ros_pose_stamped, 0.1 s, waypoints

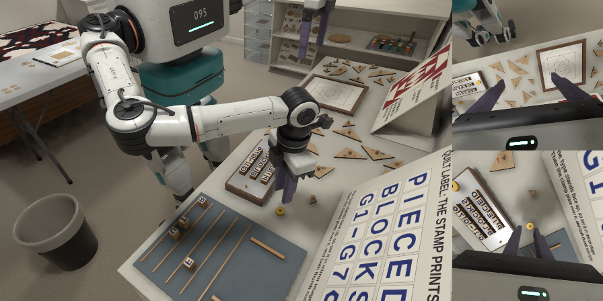R 526 -141 859, 0 0 -100, 84 -55 -1, 33. L 339 340 1037, 0 0 -100, 0 100 0, 128. Base. Camera 691 -540 1387, -49 56 -67, 77 63 -4
right_pose: {position: {x: 0.5263, y: -0.1406, z: 0.8591}, orientation: {x: -0.879, y: -0.477, z: 0.001, w: 0.003}}
right_gripper: {position: 0.0328}
left_pose: {position: {x: 0.3393, y: 0.3401, z: 1.0371}, orientation: {x: -0.001, y: 1.000, z: 0.000, w: 0.000}}
left_gripper: {position: 0.1280}
base: {forward: 0.0000, left: 0.0000, turn_left: 0.000}

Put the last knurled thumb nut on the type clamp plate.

right_pose: {position: {x: 0.5296, y: -0.1468, z: 0.8591}, orientation: {x: -0.841, y: -0.541, z: -0.002, w: 0.000}}
left_pose: {position: {x: 0.3394, y: 0.3398, z: 1.0374}, orientation: {x: -0.001, y: 1.000, z: 0.000, w: 0.000}}
base: {forward: -0.0008, left: 0.0000, turn_left: 0.000}
